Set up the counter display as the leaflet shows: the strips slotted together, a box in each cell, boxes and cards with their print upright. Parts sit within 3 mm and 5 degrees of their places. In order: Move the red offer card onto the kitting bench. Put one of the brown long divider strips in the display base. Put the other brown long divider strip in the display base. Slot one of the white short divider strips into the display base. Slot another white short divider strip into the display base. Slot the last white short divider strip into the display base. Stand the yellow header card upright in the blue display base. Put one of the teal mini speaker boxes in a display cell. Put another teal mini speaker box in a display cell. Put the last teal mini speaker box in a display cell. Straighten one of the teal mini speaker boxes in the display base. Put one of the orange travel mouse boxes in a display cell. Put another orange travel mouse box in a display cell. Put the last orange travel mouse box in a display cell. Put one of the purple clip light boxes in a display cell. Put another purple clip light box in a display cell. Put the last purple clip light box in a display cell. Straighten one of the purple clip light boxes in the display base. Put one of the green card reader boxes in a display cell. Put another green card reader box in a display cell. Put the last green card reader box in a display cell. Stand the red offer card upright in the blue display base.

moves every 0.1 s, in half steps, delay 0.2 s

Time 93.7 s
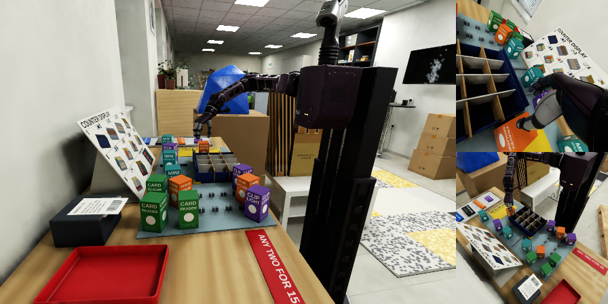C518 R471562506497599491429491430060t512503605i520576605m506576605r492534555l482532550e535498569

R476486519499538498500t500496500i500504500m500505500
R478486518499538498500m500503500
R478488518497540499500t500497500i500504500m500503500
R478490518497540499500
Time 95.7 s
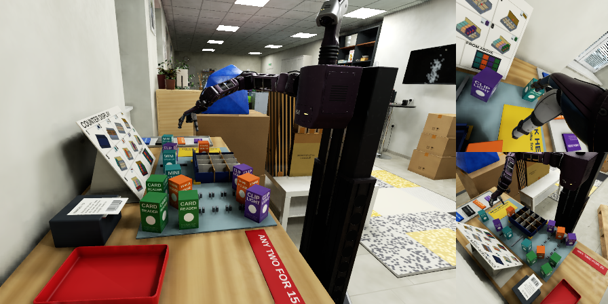C518 R449558524489599491408493538081t513491604i520586605m506588606r492534555l482532550e525498562

R478510520498538501500
R478510520499538503500
R478510518499540503500e472502469
R478512518498540501500e471504468
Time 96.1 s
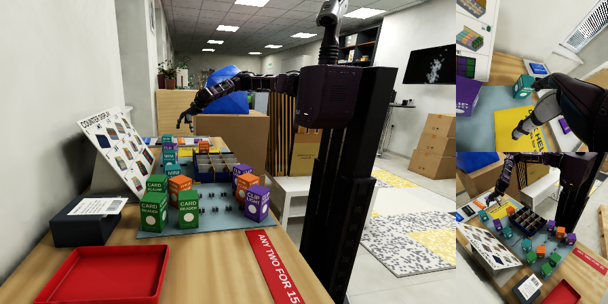C518 R445560528487599493420494560081t513491604i520586605m506588606r492534555l482532550e520499558

R478512518498538501500e472504467
R478512520498538501500
R478510520498538501500
R478512520498538501500
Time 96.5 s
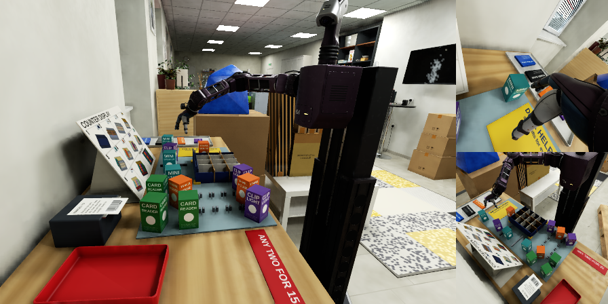C518 R439563532485599495440495580081t513491604i520586605m506588606r492534555l482532550e514500550

R478514518498538501500e472514456
R478526518498538501500e473514449
R481540516499534503500e471524445
R488560508499520503500
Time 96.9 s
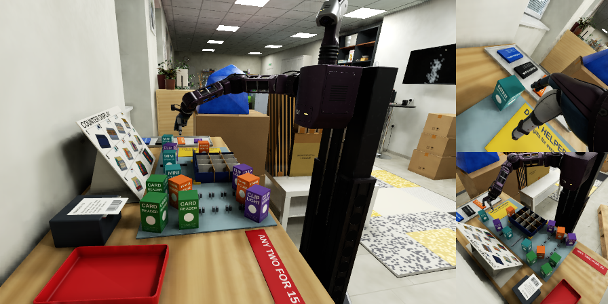C518 R433568538484599498469497595081t513491604i520586605m506588606r492534555l482532550e508504541

R499574503
R503564501
R504546498
R503522496
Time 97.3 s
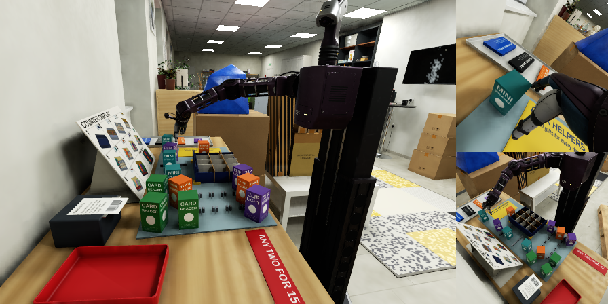C518 R432580539483598499477497597081t513491604i520586605m506588606r492534555l482532550e506512533

R503506496
hold
hold
hold
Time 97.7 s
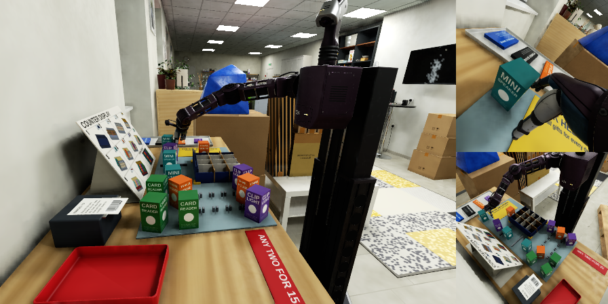C518 R432585539482598499477497597081t513491604i520586605m506588606r492534555l482532550e505514532

R502512499
R502528499
R501532497
R501526497
R501514497
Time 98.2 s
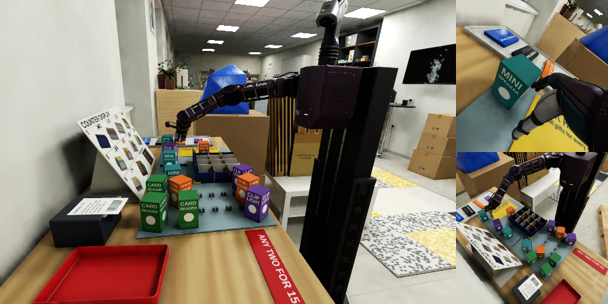C518 R432590539483598499477497597081t513491604i520586605m506588606r492534555l482532550e505518530

hold
hold
hold
R502500499
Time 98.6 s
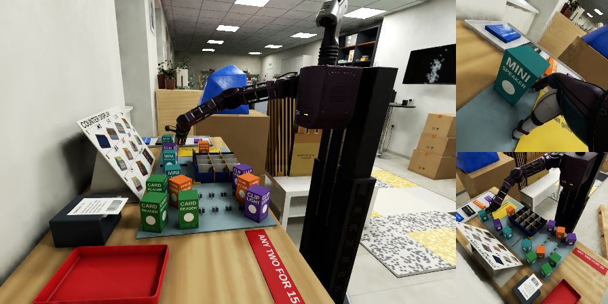C518 R431592539482598499477497597081t513491604i520586605m506588606r492534555l482532550e505520528

R502504499
R502508499
R502508499
R504498498
Rm499500500
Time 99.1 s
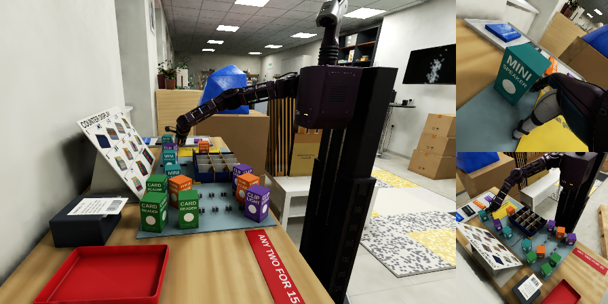C518 R431593539482598499477497597081t513491604i520586605m506588605r492534555l482532550e505521527

hold
hold
hold
hold
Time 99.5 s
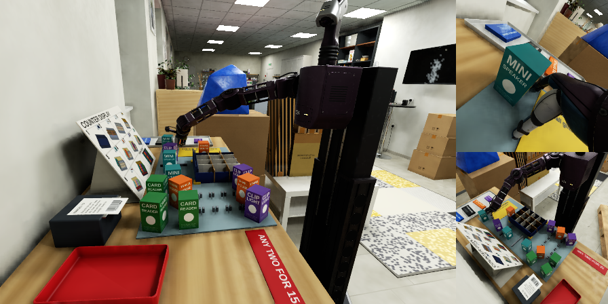C518 R431593539482598499477497597081t513491604i520586605m505588605r492534555l482532550e505521528

R513498500
R525498501
R540498505m500499500
R552498506
R556498506
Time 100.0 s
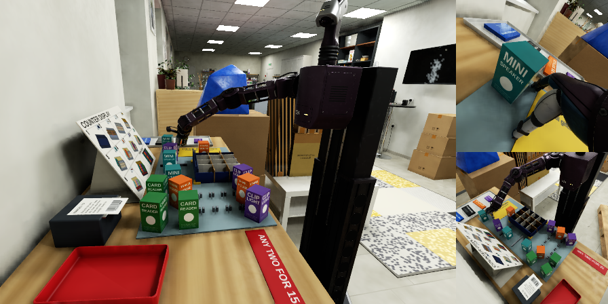C518 R434593539482598499477497597081t513491604i520586605m505589605r492534555l482532550e507518534

R556498506
R555498507
R555498507e521482539
R555500507
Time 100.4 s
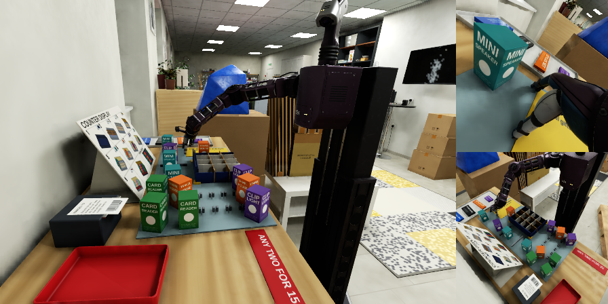C518 R446593541482598499477497597081t513491604i520586605m505588605r492534555l482532550e512515545

R555498507
R549500505
R538498504
R516496501
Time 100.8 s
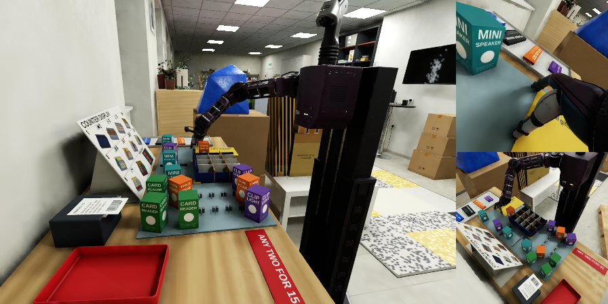C518 R458592543482598499477497597081t513491604i520586605m505588605r492534555l482532550e517512553

R499492498
hold
hold
hold
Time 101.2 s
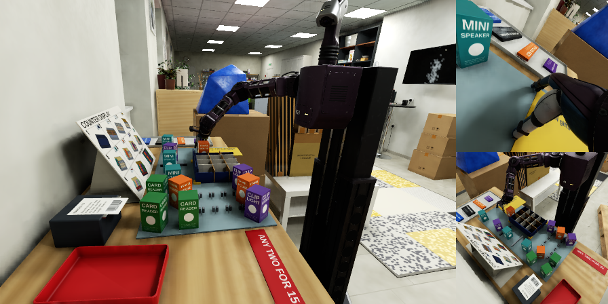C518 R459592543482598499477497597081t513491604i520586605m505588605r492534555l482532550e518512554

R508486503496502500500t500501500i499500500m500499500
R517476507490506503500t500505501i500496500m500495500
R532472515480510505500i500496500m500495500
R545474524472512507500t500507500i500498499m500495500
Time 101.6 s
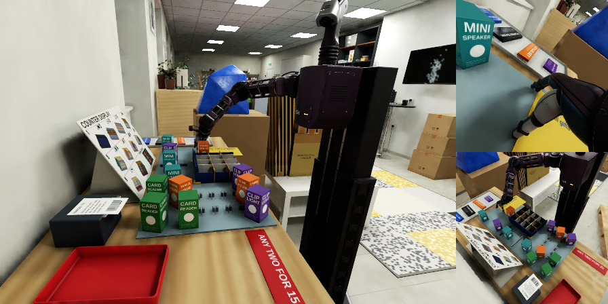C518 R460590543482598497478499598081t513492604i520586605m505587605r492534555l482532550e520510557

R553474530469514509500i500502499m500495500
R554476529469514509500t499504500i500497498m500495500
R553476527466514508500t499506500i500496498m500495500
R553476527466514508500t500506500i500508498m500494500
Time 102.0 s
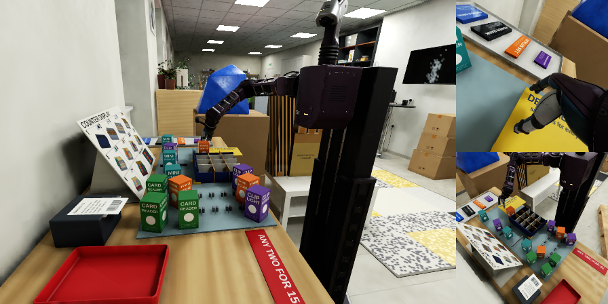C518 R471584549475594477488520597067t513500604i519579607m505579605r492534555l482532550e534507569

R554476529466516508500t500505500m500495500
R556480528466516508500t500505500m500490500
R555484526466514508500t500505500m500495500
R553488527466514508500t500510500m500495500
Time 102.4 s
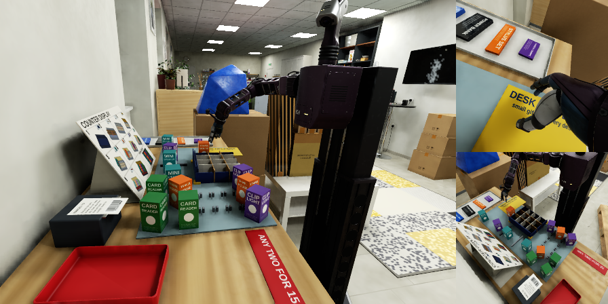C518 R480580554467586460496541591062t513505604i520587605m505573605r492534555l482532550e553505578

R554494529466514508500t500504500m500495500e587498513
R553498527468514507500t500504500e587506509
R555504526466514508500t500503500m500495500e580502505
R554508525467516510500m500495500e573502500
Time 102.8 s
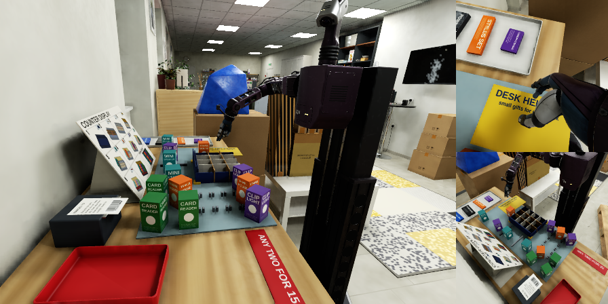C518 R491577560457572445502562579051t513513604i520587605m505565605r492534555l482532550e572504582

R553512527469516509500t500503500e564498498
R553516527469514509500t500503500m500497500e557506494
R553522527466514508500e558518491
R553526525466516508500t500503500e556534488
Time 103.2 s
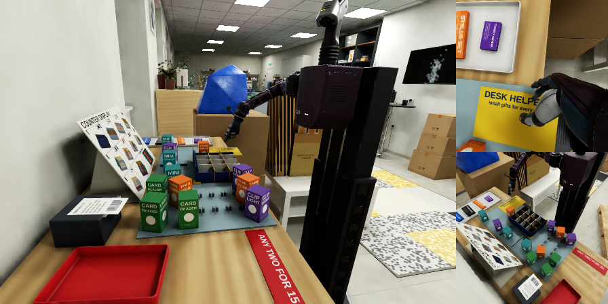C518 R502579565447554435505579561045t513516604i520587605m505560605r492534555l482532550e586505581

R553530525468514507500t500499500e558550483
R554532523468514507500t500503499i500497501m500497499l500500499
R553536521466514508500t500502500i500496500m501500500l500501500
R549536518466514508500i500489500m500501500
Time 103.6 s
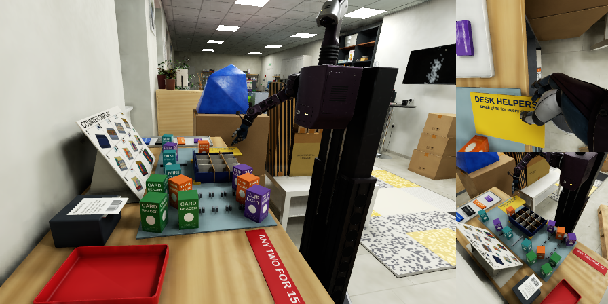C518 R513584572437534430506592539042t513518604i519587605m505559605r492534555l482532550e598514578

R540536514467514510500i501490499
R529536504469514509500i501490499
R503532483472512507500i500488500l500499500
R479526466478510504500i500487500
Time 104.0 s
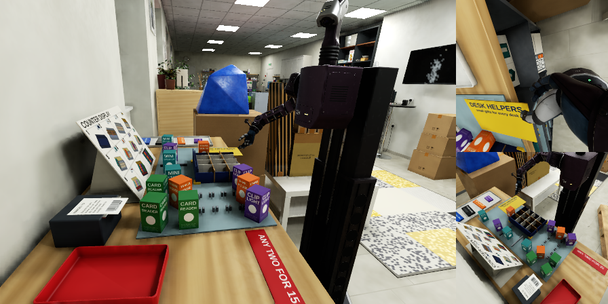C518 R523591576427512432503599514034t513520604i520575605m505559605r492534555l482533550e605528571

R467514465486506503500i500497500
R471504472t500506499i500501500m500497500l500500499e488520495
R481500485t500499500i500495500m500499500l500501500
Rt500502500i500496500m500499500
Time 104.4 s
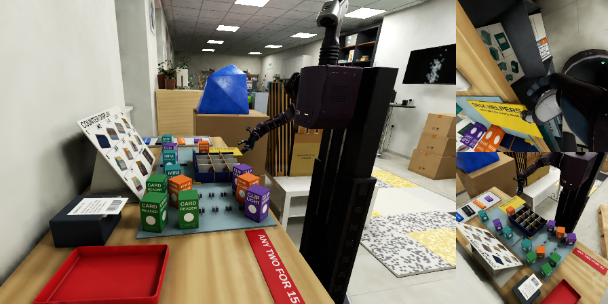C518 R519595570423499436500600500029t513520605i520565605m505559605r492534555l482532550e603535569

Rt500497500i500496500m500501500l500500501
Ri500498500
Rt500498500i500498500
hold
R498500496
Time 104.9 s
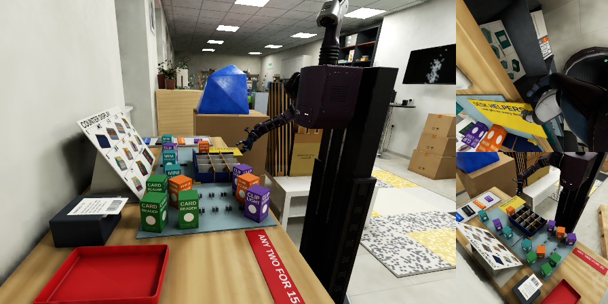C518 R517595569423500436500600500026t513520604i520559605m505558605r492534555l482533550e603536569

R496500497
R496500497
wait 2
R485498487500502500500e499514494
R472498476e495524489
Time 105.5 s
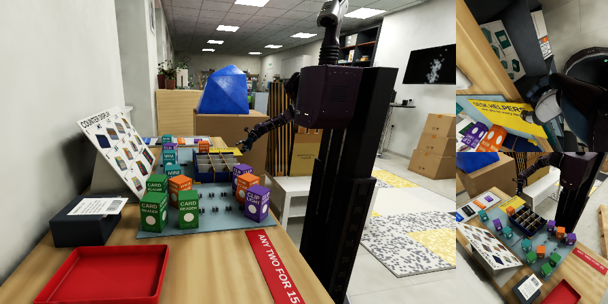C518 R517595569423500436500600500026t513520604i520559605m505558605r492534555l482533550e602536569

R470500475e492526488
R476500478e490522489
R485500487e495514494
hold
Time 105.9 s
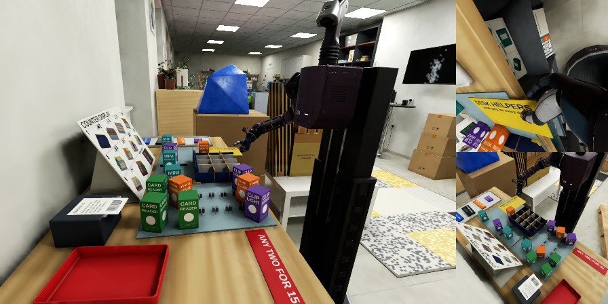C518 R512595565423500436500600500026t513520604i520559605m505558605r492534555l482533550e601541567

hold
Rt500504500i500495500m500496500
hold
Rt500504500i500495500m500495500
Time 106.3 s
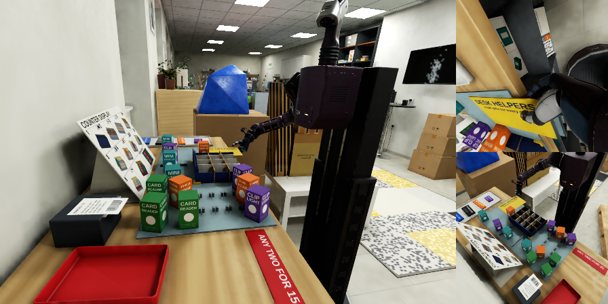C518 R511595564423500436500600500026t513520604i520559605m505558605r492534555l482533550e601541567

Rt500504500i500495500m500495500
Ri500495500m500495500
Rt500504500i500495500m500495500
Rt500504500i500495500m500495500
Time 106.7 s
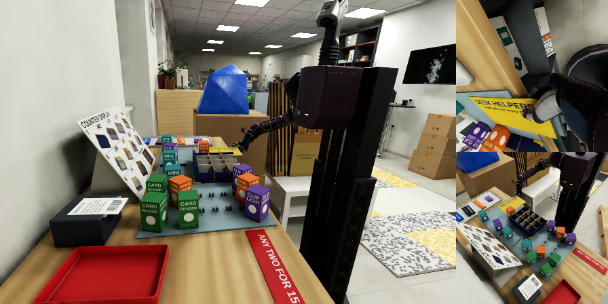C518 R511595564423500436500600500014t513525604i520552605m505552605r492534555l482533550e601541567

Rt500504500i500495500m500495500
Rt500504500i500495500m500495500
Rt500504500i500495500m500495500
Rt500504500
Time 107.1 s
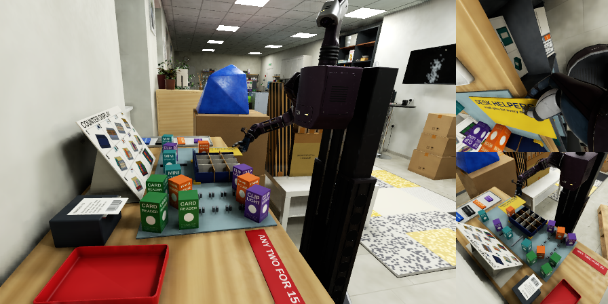C518 R511595564423500436500600500002t513530604i520545606m505545605r492534555l482533550e601541567

Rt501508497i498496498m500497498l501500499
Rt503523489i496489494m499490493r500500498l501500498
Rt505534479i495483490m498484488
Rt506535477i496481489m499483488r500500498l501500498
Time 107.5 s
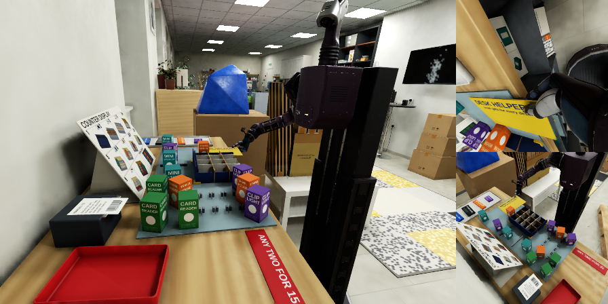C518 R511595564423500436500600500000t513532604i519543605m504543605r492534554l482533550e601541567

R498496496t505534478i496481489r500500498l501500498
R500476496r500500498
R501452497r500500498l500500498
R499422498r500500498l500500498
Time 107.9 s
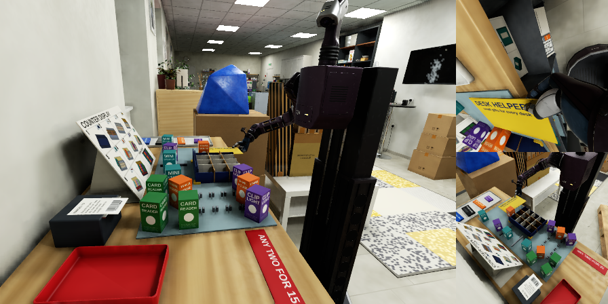C518 R511594564423500436500600500000t513534603i519543605m505543604r492534552l483533547e602540567

R499400498
R497390495501498502500i495481490r500500498l500500498
R493390490503496505500
R481414476509488513500e507476505
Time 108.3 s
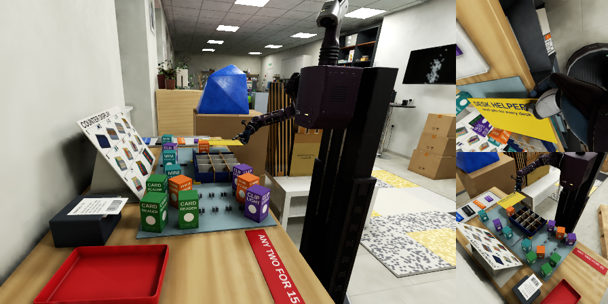C518 R511577564423500437500600500000t513534603i519543605m505543604r492534550l483533545e606528571

R471440463515482522500m498483489r500501499l500501499e494504501
R465460457518478527500
R464468453520478528500
R465470455520478528500t504533479r499501499l500501499
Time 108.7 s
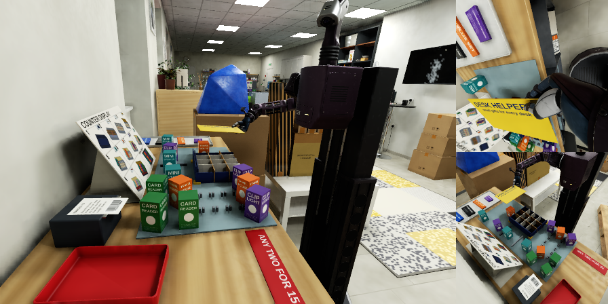C518 R507561559429498430489599508000t513534603i520543605m505543605r492534548l482533544e606525572

R466472454519478526500
R466472454519478526500
R465472455519480526500
R465472455519480526500
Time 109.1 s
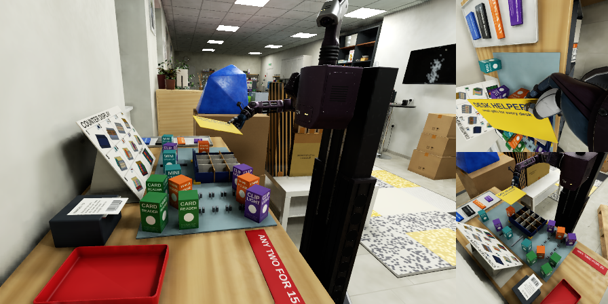C518 R501555549442496418468593519000t513534603i520543605m505543605r491535547l482535543e601527574

R466474454519478526500
R466478454519478526500e462514505
R466480454519478526500
R466480454519480526500
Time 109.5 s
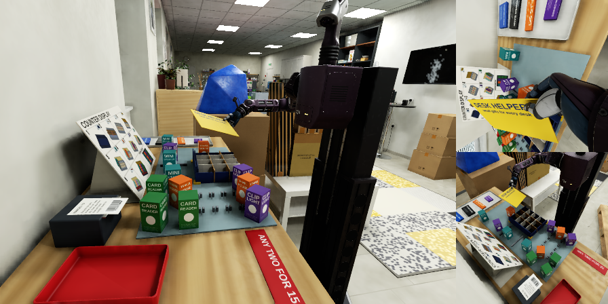C518 R494549539457499410447581524000t513534603i520543605m505543605r491535547l482535543e593529575

R466480454519480526500
R465482452520478528500
R465484452520478528500
R466484454519480526500
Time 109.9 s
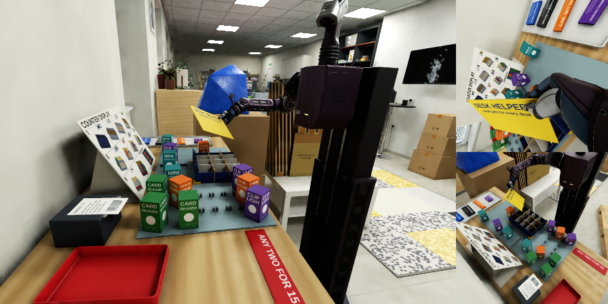C518 R488545530471505404429565525000t513534603i520543605m505543605r491535547l482535543e583528577

R466484454519480526500e442458513
R466484454519478526500e431420518
R466486454521478525500e427408514
R465488452521480525500e423418502
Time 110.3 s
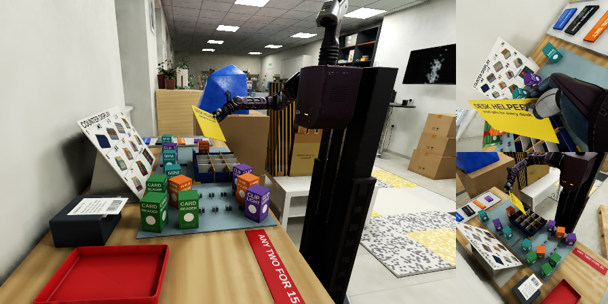C518 R481542520485515402414546520000t513534603i520543605m505543605r491535547l482535543e570519580

R467490451519480526500
R473492458518482522500
R476490465517484521500
R477490467515486522500
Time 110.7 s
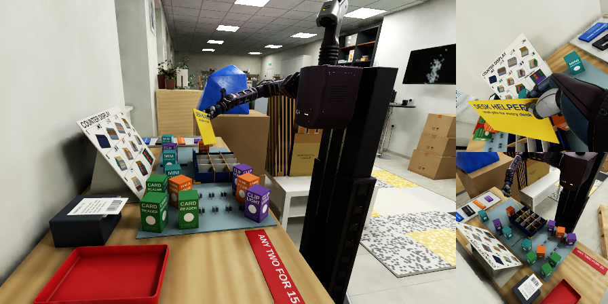C518 R474541511496527404404527512000t513534603i520543605m505543605r491535547l482535543e554504579

R474490461516484523500
R473492453519480524500
R470490452519480524500
R474490457518482522500
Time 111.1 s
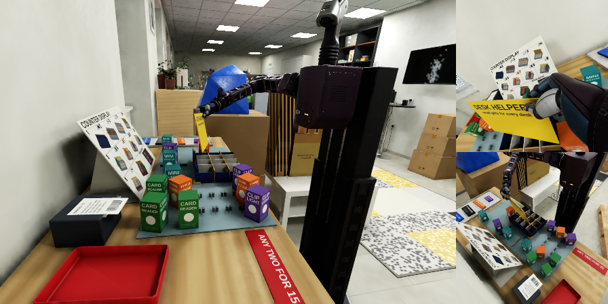C518 R469539503502538408401510502000t513534603i520543605m505543605r491536547l482535543e544501575

R482492469513486518500e471506487
R489494481508490512500e483510493
R496498491e493508499
R500498496501500502500
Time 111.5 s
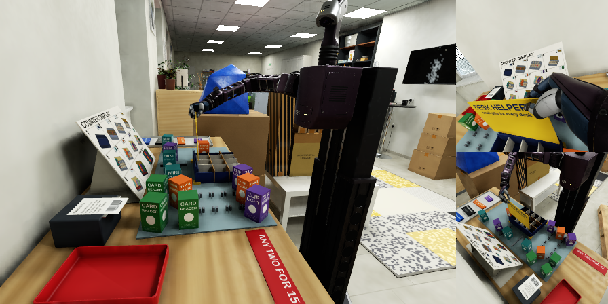C518 R464538495507549413401495489000t513534603i520543605m505543605r491536547l482535543e537501571

R503498496
hold
hold
hold
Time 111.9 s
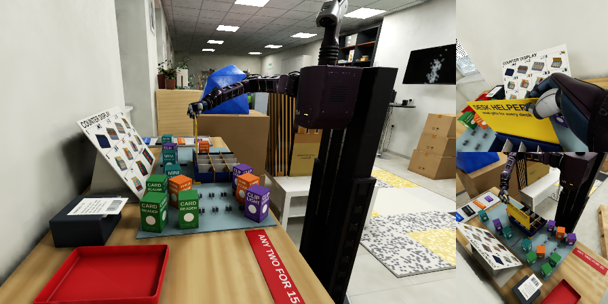C518 R463538495507550413401495489000t513534603i520543605m505543605r491535547l482535543e537501571

hold
hold
R504498498
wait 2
R502500499
R502508499496498502500
R503518501494496501500
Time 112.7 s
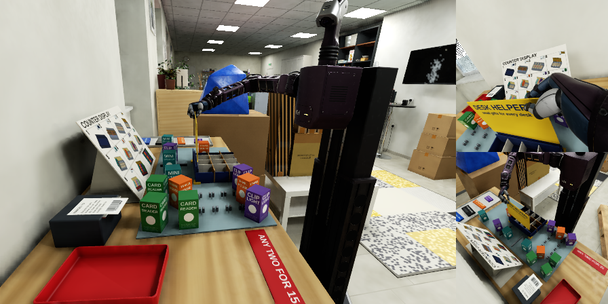C518 R464538495507549413401495489000t513534603i520543605m505543605r491535547l482535543e537501571

R504522503492496502500
R502520504493496504500
R503520505
R501520502
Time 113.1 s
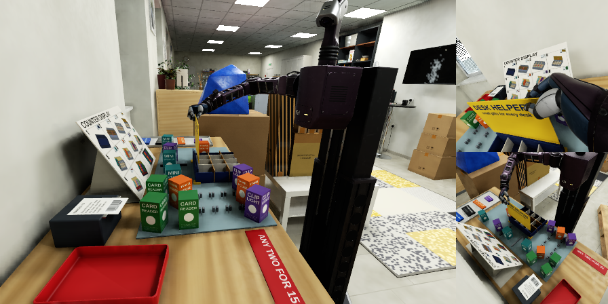C518 R464542496509546411401493487000t513534603i520543605m505543605r491535547l482535543e538508571

R497512499
R496506495
R493500495
R491500495e496510495
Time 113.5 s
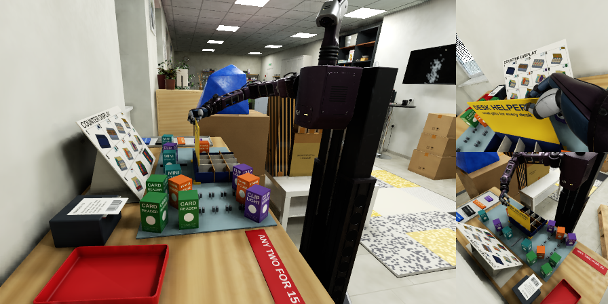C518 R463545497509545411401492486000t513534603i520543605m505543605r491535547l482535543e538510571

Rt503533480r500501499e499508498
hold
hold
hold
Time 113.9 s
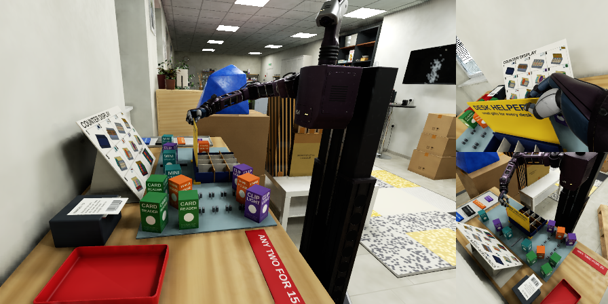C518 R462545496509545411401492486000t513534603i520543605m505543605r491536547l482535543e537512570

hold
R501504497
R501508497
R501510497
R505508496502500499500
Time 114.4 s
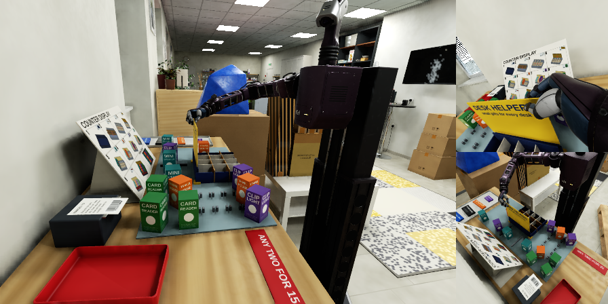C518 R462546496509545411401492486000t513534603i520543605m505543605r491536547l482535543e537512570

R505506491504500500500
R506504490507500501500e503504501
R506508490507500501500
R503508492505500502500
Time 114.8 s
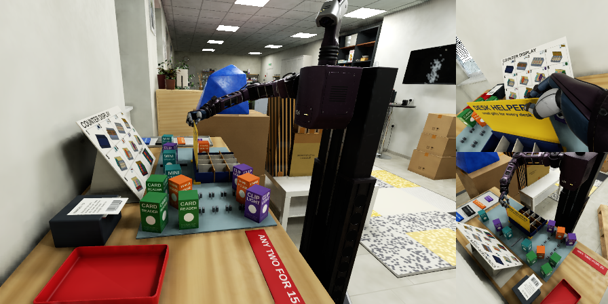C518 R462548495509547412401493486000t513534603i520543605m505543605r491536547l482535543e537513570

R502506490504500503500
R503502487503500501500
R505500487
R505498487
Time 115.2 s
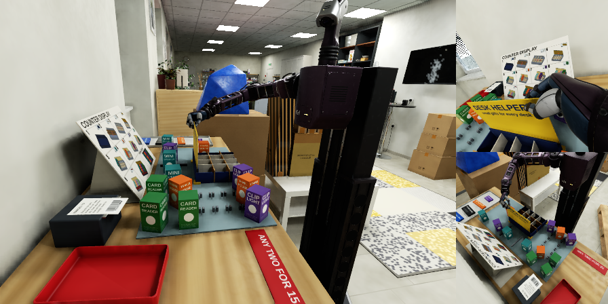C518 R463550494508550414401492486000t513534603i520543605m505543605r491536547l482535543e536513569

R503504492
R501508497
R500512500499500498500
R501510502497500499500e504520498
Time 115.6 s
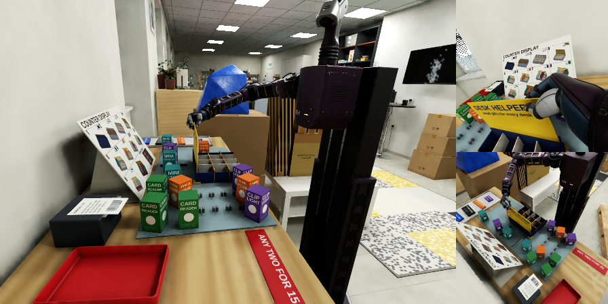C518 R463550492508550414401492486000t513534603i520543605m505543605r491536547l482535543e536513569

R501510502e506522499
R502510504497500499500
R501510502496500500500
R501510502496500500500
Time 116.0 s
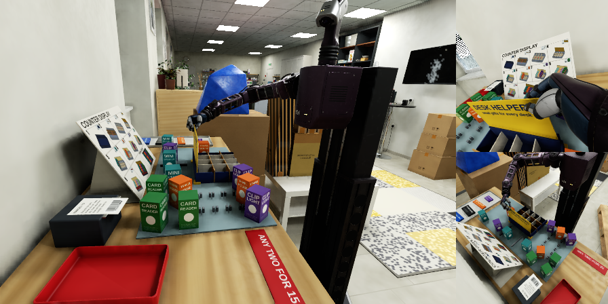C518 R463553493509549413401492486000t513534603i520543605m505543605r491536547l482535543e536517569

R500510504
R500508504497500499500
R501510502497500499500
R500510500
